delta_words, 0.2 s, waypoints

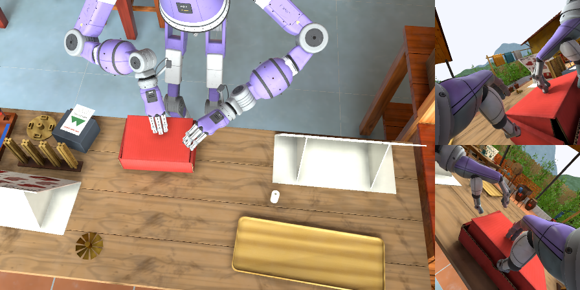R -213 1254 790, 3 100 -9, 24 -9 -97, 58, tips 15 15 125, 21 86 125, 4 88 125, -13 82 121. L -106 1240 706, -58 75 -32, 47 63 61, 65, tips 13 5 123, 21 -76 125, 4 -76 125, -13 -77 122. Base. Camera 2142, -1 88 48, 100 2 0

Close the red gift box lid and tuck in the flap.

R left 1 down 4 away 12 tipaway 8 tipleft 2 open 4t499494500i500499500m500497500r500504500 L right 9 up 11 near 1 tipaway 0 close 17t502481501i500500500m500500500r500500500 B500500500
